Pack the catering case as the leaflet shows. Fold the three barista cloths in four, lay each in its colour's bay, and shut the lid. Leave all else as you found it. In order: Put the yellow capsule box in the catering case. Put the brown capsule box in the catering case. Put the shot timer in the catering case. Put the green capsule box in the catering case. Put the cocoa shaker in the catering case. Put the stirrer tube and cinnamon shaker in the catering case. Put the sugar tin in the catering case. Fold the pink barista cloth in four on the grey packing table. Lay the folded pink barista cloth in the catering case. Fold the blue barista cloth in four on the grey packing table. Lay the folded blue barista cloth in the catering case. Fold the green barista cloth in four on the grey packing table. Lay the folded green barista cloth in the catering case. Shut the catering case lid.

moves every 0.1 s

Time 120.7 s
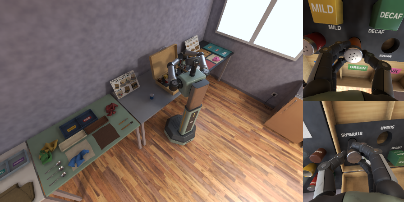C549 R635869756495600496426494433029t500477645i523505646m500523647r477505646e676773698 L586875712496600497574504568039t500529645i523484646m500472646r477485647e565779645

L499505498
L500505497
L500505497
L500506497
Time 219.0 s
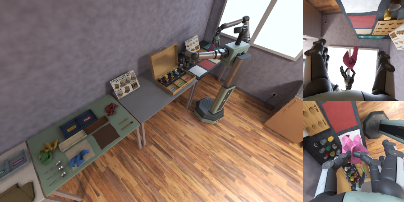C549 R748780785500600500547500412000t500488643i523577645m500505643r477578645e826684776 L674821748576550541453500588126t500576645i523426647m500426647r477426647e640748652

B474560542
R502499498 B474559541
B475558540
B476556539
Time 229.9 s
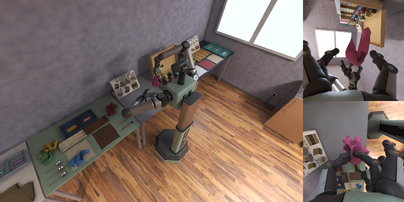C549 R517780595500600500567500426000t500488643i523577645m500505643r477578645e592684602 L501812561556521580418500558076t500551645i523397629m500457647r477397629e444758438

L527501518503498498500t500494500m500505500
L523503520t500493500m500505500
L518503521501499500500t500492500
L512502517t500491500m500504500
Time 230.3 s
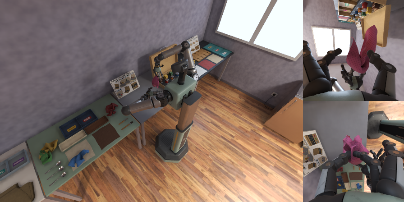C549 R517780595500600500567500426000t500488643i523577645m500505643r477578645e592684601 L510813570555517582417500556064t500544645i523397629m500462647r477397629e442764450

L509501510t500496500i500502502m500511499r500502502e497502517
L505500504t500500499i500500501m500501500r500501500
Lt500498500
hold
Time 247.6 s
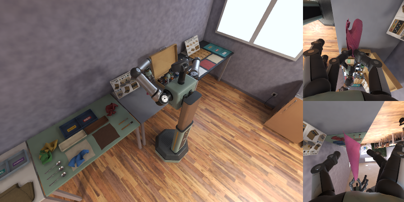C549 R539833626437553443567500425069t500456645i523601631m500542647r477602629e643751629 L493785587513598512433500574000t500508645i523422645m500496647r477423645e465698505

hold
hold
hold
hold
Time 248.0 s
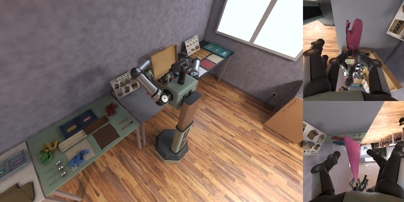C549 R539833626437553443567500425069t500456645i523601631m500542647r477602629e643751629 L493785587513598512433500574000t500508645i523422645m500496647r477423645e465698505

hold
hold
hold
hold
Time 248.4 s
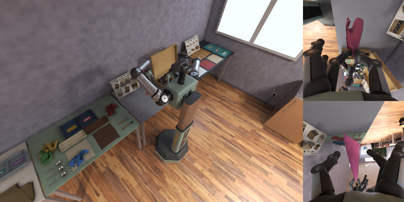C549 R539833626437553443567500425069t500456645i523601631m500542647r477602629e643751629 L493785587513598512433500574000t500508645i523422645m500496647r477423645e465698505

hold
hold
hold
hold
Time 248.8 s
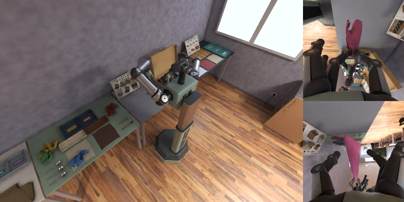C549 R539833626437553443567500425069t500456645i523601631m500542647r477602629e643751629 L493785587513598512433500574000t500508645i523422645m500496647r477423645e465698505

hold
hold
hold
hold
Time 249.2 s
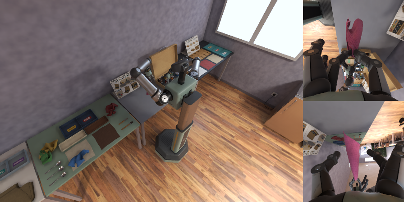C549 R539833626437553443567500425069t500456645i523601631m500542647r477602629e643751629 L493785587513598512433500574000t500508645i523422645m500496647r477423645e465698505

hold
hold
hold
hold
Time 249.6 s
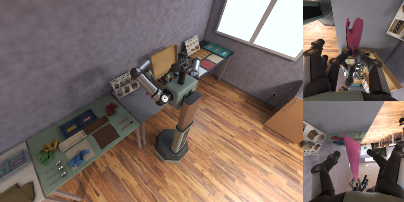C549 R539833626437553443567500425069t500456645i523601631m500542647r477602629e643751629 L493785587513598512433500574000t500508645i523422645m500496647r477423645e465698505

hold
hold
hold
hold
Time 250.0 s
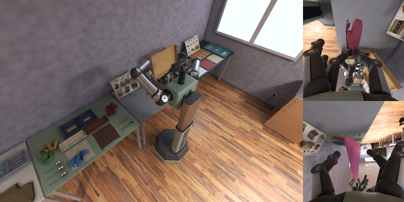C549 R539833626437553443567500425069t500456645i523601631m500542647r477602629e643751629 L493785587513598512433500574000t500508645i523422645m500496647r477423645e465698505

hold
hold
hold
hold
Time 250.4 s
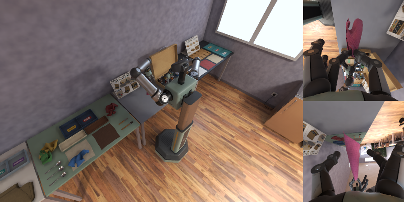C549 R539833626437553443567500425069t500456645i523601631m500542647r477602629e643751629 L493785587513598512433500574000t500508645i523422645m500496647r477423645e465698505

hold
hold
hold
hold
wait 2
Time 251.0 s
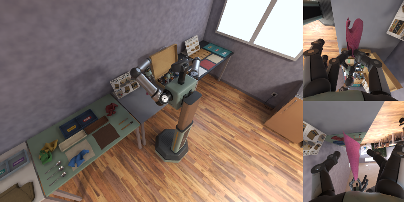C549 R539833626437553443567500425069t500456645i523601631m500542647r477602629e643751629 L493785587513598512433500574000t500508645i523422645m500496647r477423645e465698505

R500500498500501500500 L500499499500497500500
R500500497500502500500 L499500500499494500500
R500500496500503500500 L499500501499490500500
R500499495500503500500t500501500i500502498m500499500 L499499502499487500500
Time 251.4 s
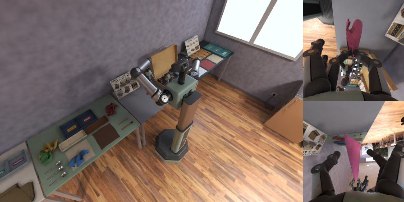C549 R539834625435553445565500424069t500456645i523601631m500542647r477602629e644751628 L492785588512599512427501568000t500508645i523422645m500496647r477423645e465699506

R501499494500504501500 L498498502499486500500
R501499494500504501500 L498498502499486500500
R501499494500504500500t500503500i500501499m500495500r500499501 L498498501499486500500
R500500495500504500500t500501500i500502498m500499500r500501500 L497498501499486500500e505501504
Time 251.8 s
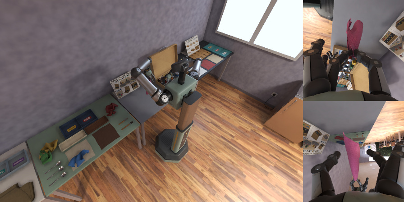C549 R539834624432552449560500420067t500457645i523600631m500541647r477602629e648752627 L491785589509599512414502551000t500508645i523422645m500496647r477423645e465700508

R500500495500504501500t500503500i500502499m500495500r500499501 L497499502499486499500
R500499496500504501500t500501500i500503497m500501500r500500499 L498499502499486499500
R500499496500504500500 L498498502499486500500
R500500495500504500500i500502498m500501500r500503498 L498499502498486500500
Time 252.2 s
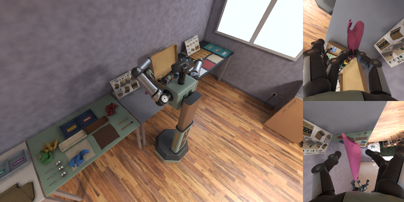C549 R539834622429552453555500417063t500458645i523602630m500539647r477600632e651754625 L490785591507599512405503531000t500508645i523422645m500496647r477423645e466700509

R501500495500504501500r500502498 L498499502498486500500
R501500495500504501500r500503497 L498499502499486500500
R501500495500504500500t500501500 L498499502499486500500
R500499495500504500500m500499500 L498499502499486500500
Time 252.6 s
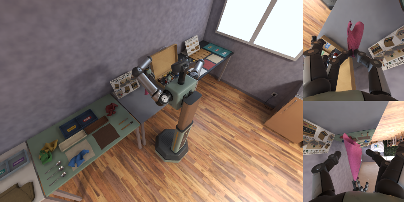C549 R539834621425551457550500413064t500458645i523603629m500540647r477602630e654754624 L489785593505599511401504511000t500507645i523422645m500496647r477423645e467702512

R500499495500504501500t500503500i500499501m500495500r500500501 L498498502499486500500
R500500495500504501500t500501500i500500501m500499500r500501500 L498498501499486499500
R500500496500504500500t500503500m500496500r500499501 L498498502499486499500e505500507
R500499496500504500500t500501500m500501500r500500499 L497499502499486500500e508496507
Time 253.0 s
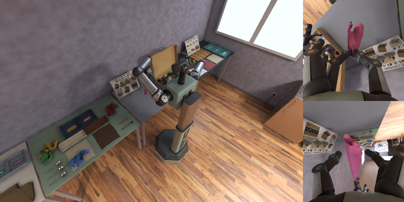C549 R539834620423550462544500410060t500460645i523603629m500537647r477602630e656755622 L488784595504599510401505489000t500507645i523422645m500496647r477423645e468702514

R501500495500504501500r500500499 L497499502499486500500e509497507
R502500495500504501500i500501499m500501500r500501499 L498498503499486500500e509498507
R501499494500504500500 L498498503499486500500e508500508
R500500495500504500500m500499500 L498499502499486500500e506501508
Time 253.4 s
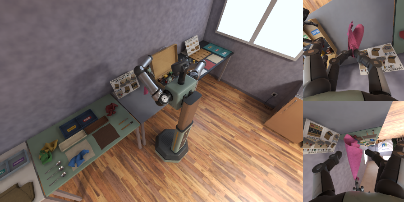C549 R539835618420550466539500408059t500461645i523601630m500537647r477603629e659755621 L487784597502600509405504468000t500507645i523422645m500496647r477423645e472701516

R500501495500504500500t500501500 L498500502499486499500e508499508
R500500496500504501500t500502500 L497499503499486499500e510497508
R501500496500504501500t500503499i500501499m500495499r500499501 L497498503499486500500e509499508
R501499495500504501500t500501500m500499500r500500501 L498499502499486500500
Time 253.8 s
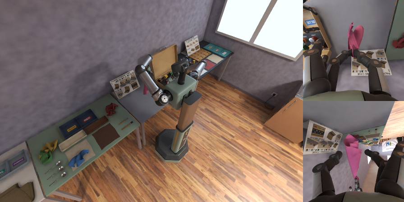C549 R539835617418549471533500406057t500462645i523601630m500536647r477603629e661756619 L486784599501600507414504449000t500507645i523422645m500496647r477423645e475700519

R500499495500504500500t500503499m500496499r500499501 L498499502499486500500
R500499495500504500500t500501500i500502498m500501500r500499500 L498499502499486500500e508501508
R500500495500504500500 L497499502499486500500e509499508
R500500495500504500500m500501500r500503497 L498499501499486500500e509499508
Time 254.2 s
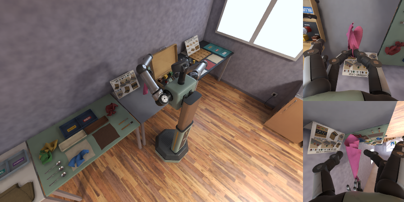C549 R539835616416549476527500404054t500463645i523601631m500534646r477599632e662756618 L485784600500600505427503431000t500507645i523422645m500496648r477423645e477700521

R499499495500504501500i500503497r500504496 L498499502499486500500e509502509
R499499496500504501500t500501500i500502498m500499500r500504496 L497499503499486500500e508504510
R500500496500504501500t500503500i500501499m500495500r500503498 L498499503499486499500e509502509
R500500495500504500500t500501500i500502498m500499500r500504497 L498499502499486499500e511499508
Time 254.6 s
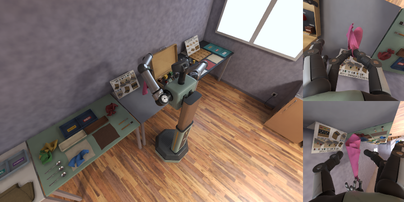C549 R539835615414548481522500402052t500464645i523600631m500534646r477599632e663756618 L484784602500600503444502417000t500507645i523422645m500495648r477423645e480700524

R500500495500504500500t500503500i500502498m500496500r500503497 L497498501499486500500
R500499495500504501500t500501500i500504496m500501500r500502498 L497497502499486500500
R500500494500503501500r500502498 L498499501499488500500
R500500496500503500500i500504496 L498500500499490500500e508502507
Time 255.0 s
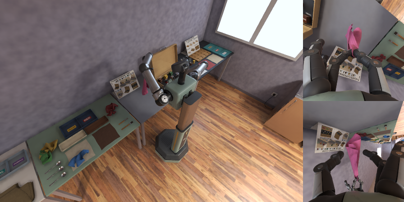C549 R539836613413547486516500401049t500466645i523600632m500532646r477600631e664757617 L483783604500600501461500408000t500507645i523422645m500495648r477423645e483701527

Ri500503498 L498499500499492500500e508499505
R500499497500501500500 L500498499500495500500e507498504
Ri500503497
hold
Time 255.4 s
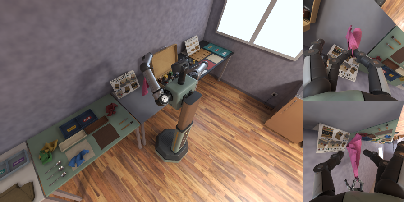C549 R539836613413547488514500401050t500465645i523602630m500533646r477601631e664757617 L483783604500600500469500405000t500507644i523422645m500495648r477423645e485700527

Ri500501499
R500499499
hold
hold
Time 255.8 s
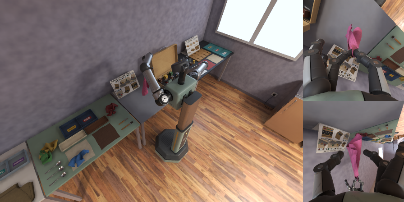C549 R539836613413547488514500401050t500465645i523603629m500533646r477601631e665757617 L483783604500600500469500405000t500507644i523422645m500495648r477423645e485700527

L500499498
hold
hold
hold
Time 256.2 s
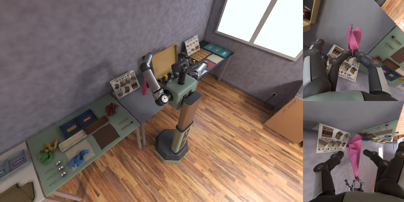C549 R539836613413547488514500401050t500465645i523603629m500533646r477601631e665757617 L483783604500600500469500405000t500507644i523422645m500495648r477423645e485700527

hold
hold
hold
hold
